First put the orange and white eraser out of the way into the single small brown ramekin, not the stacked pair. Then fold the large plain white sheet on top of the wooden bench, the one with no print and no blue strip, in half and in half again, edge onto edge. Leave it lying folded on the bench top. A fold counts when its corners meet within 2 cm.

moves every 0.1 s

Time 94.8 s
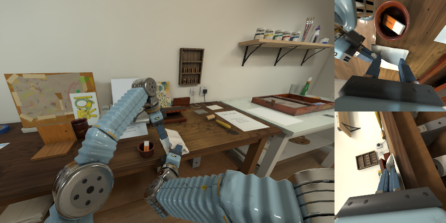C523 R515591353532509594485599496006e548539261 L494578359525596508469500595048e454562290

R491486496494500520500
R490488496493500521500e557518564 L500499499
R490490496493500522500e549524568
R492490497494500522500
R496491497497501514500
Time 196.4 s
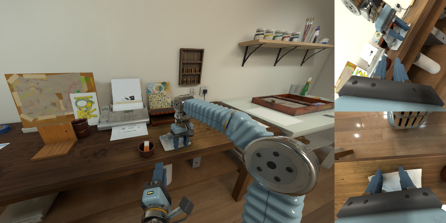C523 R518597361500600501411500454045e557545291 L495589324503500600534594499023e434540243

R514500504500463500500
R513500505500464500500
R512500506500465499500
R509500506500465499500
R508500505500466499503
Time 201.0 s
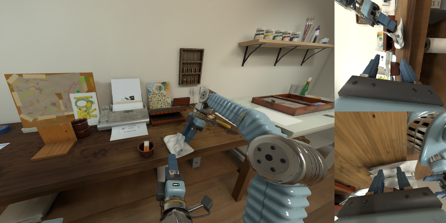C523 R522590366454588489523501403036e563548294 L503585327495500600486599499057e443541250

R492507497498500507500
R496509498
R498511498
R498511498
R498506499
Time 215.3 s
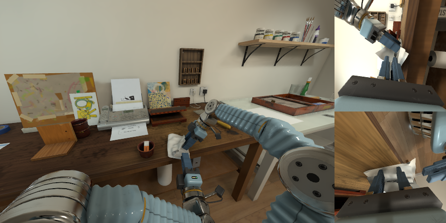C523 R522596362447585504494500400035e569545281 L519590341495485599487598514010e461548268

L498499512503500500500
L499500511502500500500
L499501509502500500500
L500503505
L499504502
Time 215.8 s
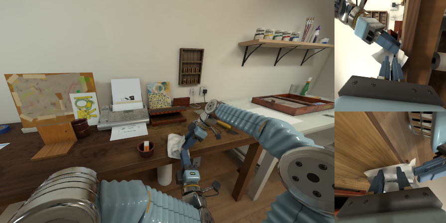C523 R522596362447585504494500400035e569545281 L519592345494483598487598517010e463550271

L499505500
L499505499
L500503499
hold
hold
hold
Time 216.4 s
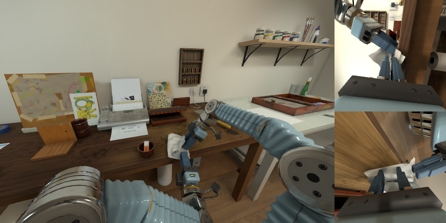C523 R522596362447585504494500400035e569545281 L519594346494483598487598517010e464551272

L499499499498501498500
L498500500495501495500
L498499501491500495500
L499498502487500497500
L499498502485500498500
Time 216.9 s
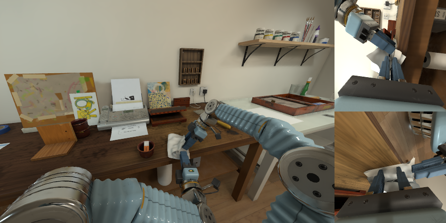C523 R522596362447585504494500400035e569545281 L518594346494497600492600503010e460549271

L499498502484500499500
L499499502484500499500
L500499502484500499500
L499499502484500499500
L500499501486501499500
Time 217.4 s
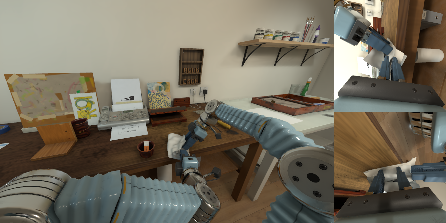C523 R522596362447585504494500400035e569545281 L518594348494524597494597476010e454547267

L500498501491501499500
hold
L499499499499500500500
L499499499
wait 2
L499499500499500500500
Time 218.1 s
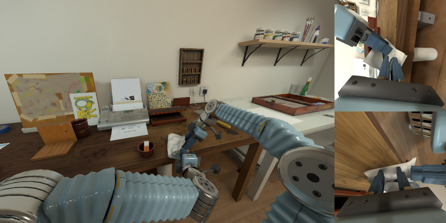C523 R522596362447585504494500400035e569545281 L518594348495529595494595470010e452546267

L497499500498500500500
L497498501497500500500
L498498501496500500500
L499498502496500499500
L499498503495500499500
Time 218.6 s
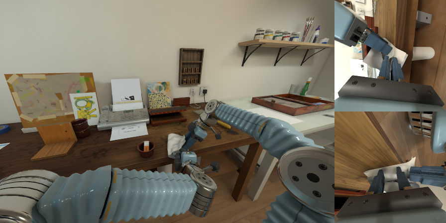C523 R522596362447585504494500400035e569545281 L518594349495535594495594465010e450546266

L499498503495500500500
L499499502495500500500
L499499501
hold
hold
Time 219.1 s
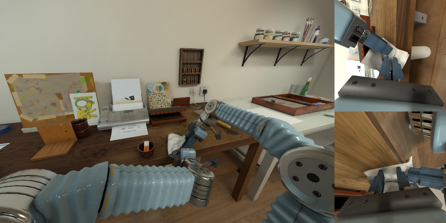C523 R522596362447585504494500400035e569545281 L517594350495540591495591459010e450546267

hold
L500499498502500500500
L500499496505500500500
L500499495507500500500
L500498494507500500500
L500497493508499501500
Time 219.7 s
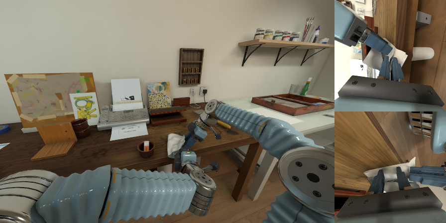C523 R522596362447585504494500400035e569545281 L518594348495533594495594466010e450546266

L500496492509499501503
L500496491511500500500
L500494489512500499505
L499493486514500498500
L499492483515500497506
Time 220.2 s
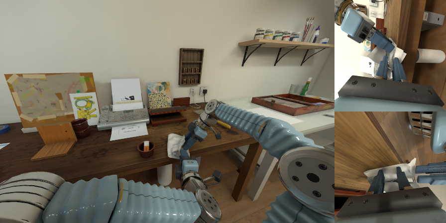C523 R522596362447585504494500400035e569545281 L518592344495518598495598482018e453546265

L498492483515500497500
L499492483514499497500
L499495488510499498500
L500497494
hold
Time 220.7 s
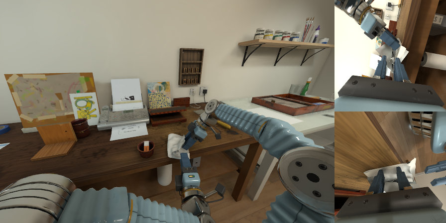C523 R522596362447585504494500400035e569545281 L517590338495496600499600504024e457546264

hold
hold
L489499495498500499530
L479500491496500499540
L469502491497500500540
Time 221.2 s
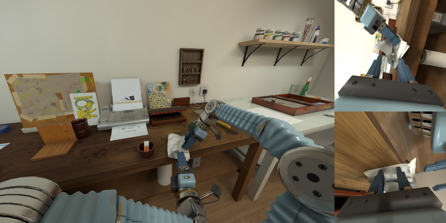C523 R522596362447585504494500400035e569545281 L514590336495499600500600501045e453545262

L466504496499500500540
L465506499500500500535
L467506500
L478503499
L490500499
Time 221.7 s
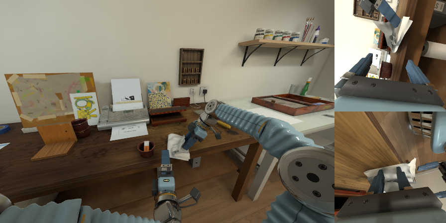C523 R522596362447585504494500400035e569545281 L498593335495500600500600500094e443542256

hold
hold
R500500498500498500500 L506498496500499500497
R500500498500496500500 L513498493500498500495
R500500498500494500500 L517498490
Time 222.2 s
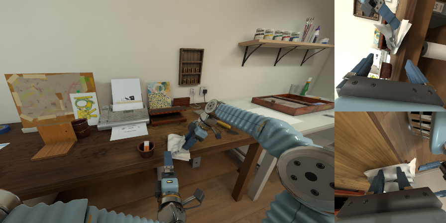C523 R522596361446584502497500400035e569545282 L502593334493500600500600500089e445543257

R500500499500494499500 L516497490500499500497
R500500498500494499500 L516497491500499500500
R500500498500494500500 L516497492500498500495
R500500499500494500500 L516497495
R499500499500494500500 L515498499500498500492
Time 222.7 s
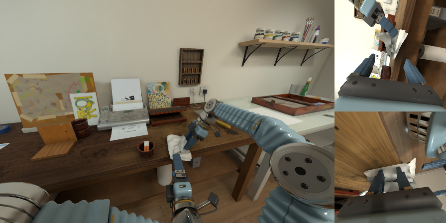C523 R522596361447584496507500400036e568546284 L510592331491500600500600500074e452543259

R499500499500494499500 L514498505
R499500498500494500500 L513498508500499500500
R499500498500495500500 L509498506
R500500498500495500500
R500500499500495499500
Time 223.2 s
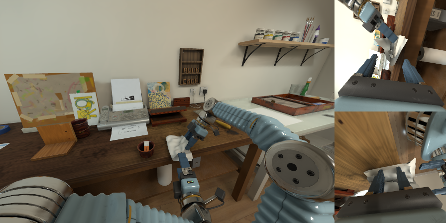C523 R522596361447584491517500401035e567546287 L514592333490500599500600500073e457545262

R500500499500495499500
hold
hold
R499500499
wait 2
L497499508500499500497
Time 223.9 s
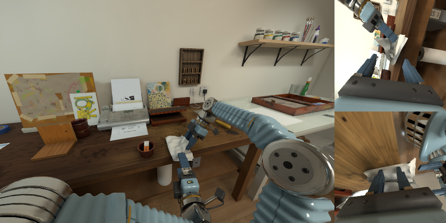C523 R522596361448585490520500402035e566546288 L514592333490500599500600500073e457545262

L495499517500499500495
L493500523
L493500523500501500497
L494500522
L496501519501500500495
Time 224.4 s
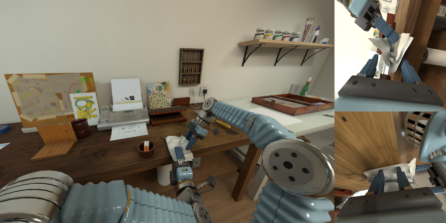C523 R522596361448585490520500402035e567546288 L512593345489500599500600500060e455546266

L499501513
L502501506500500500495
L505501502
L506502501500500499496
L507501501
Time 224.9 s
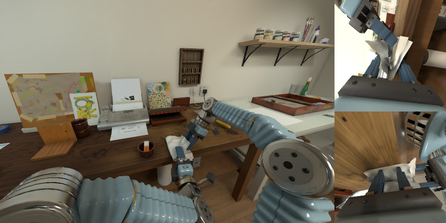C523 R522596361448585490520500402035e566546288 L513594348489500599500600500051e457548269

L508501501500500500496
L508500501
L507500501500501500492
L504499501
L502499500500500500490
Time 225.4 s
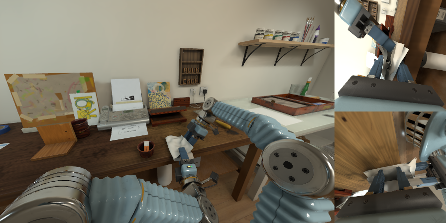C523 R522596361448585490520500402035e566546288 L517595349489500599500600500032e460549271

R502496500 L501499500500500500490
R505493501
R511491503
R517492505 L499499499501500500497
R520492506 L500499499501500500496
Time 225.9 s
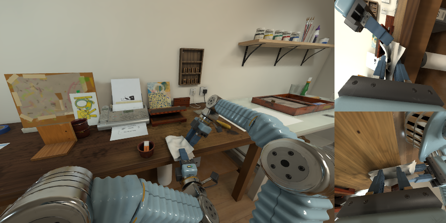C523 R526593362448585490520500402036e567547289 L517595349489500599500600500026e460550271

R519493506 L500499499500500500500
R511495503 L500498499500500500503
hold
R500498499 L499499499
L499499499500500500497
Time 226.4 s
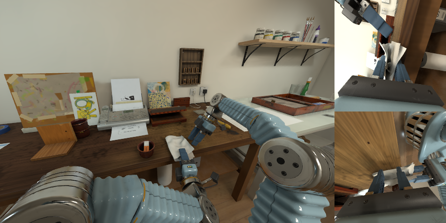C523 R531592364448585489520500402036e567547290 L517595349489500599500600500027e460550271

hold
L500499499
hold
L500499499500500500495
hold
L500500499500500500495
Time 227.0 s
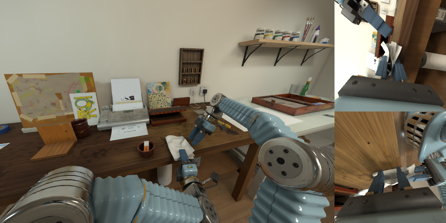C523 R531592364448585489520500402036e567547290 L517595349489500599500600500017e460550271

hold
L500501499500500500494
hold
L499500499
L499500499
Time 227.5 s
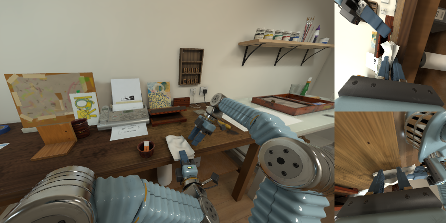C523 R531592364448585489520500402036e567547290 L517596349489500599499600500012e461550272

L499500499500500500496
hold
L500499499
hold
L500499499500500499497
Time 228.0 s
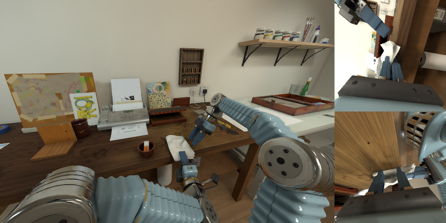C523 R531592364448585489520500402036e567547290 L517597349489500599499600500006e461550272

hold
hold
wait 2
L499499499
hold
hold
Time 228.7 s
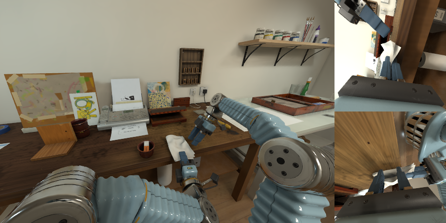C523 R531592364448585489520500402036e567547290 L517597349489500599500600500006e461550272

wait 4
L500498499500500500505
L500498499500500500509
L500497499
L499497499500500500509
L499496499
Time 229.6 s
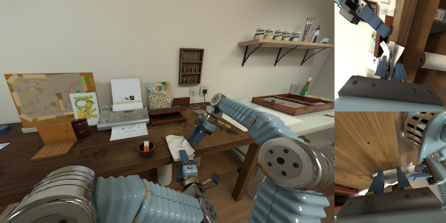C523 R531592364448585489520500402036e567547290 L517596349489500599500600500024e461550272

L498496499500500500511
L498495499
L498494498501500500512
L498493498
L497494498500500500511
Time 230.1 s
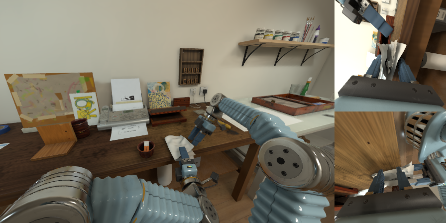C523 R531592364448585489520500402036e567547290 L517595349489500599500600500047e460549271

L497494498
L497494497500500500511
L497494497
L498495496500500500506
L499495492
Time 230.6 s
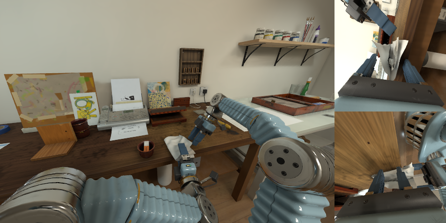C523 R531592364448585489520500402036e567547290 L516593348489500599500600500075e458548269

L500495487
L502497482
L504498478
L506498475
L505498476
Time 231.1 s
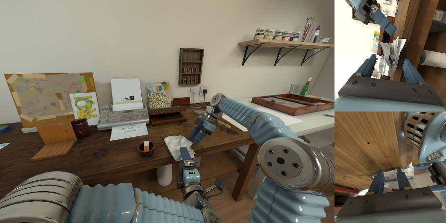C523 R531592364448585489520500402036e567547290 L517592339490500599500600500075e459547265

L503499484
hold
hold
L500498499
hold
R496497498500496501487 L503500500501500500493
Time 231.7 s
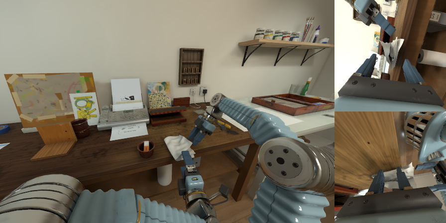C523 R531592364448585489520500402036e567547290 L518592335489500599500600500075e460546264

R489495495500489504500 L508502502
R485494494499485505487 L512504503500500500491e511507511
R484494494499485505500 L513504503
R485496495499489503500 L510502502500500500493
R487499495
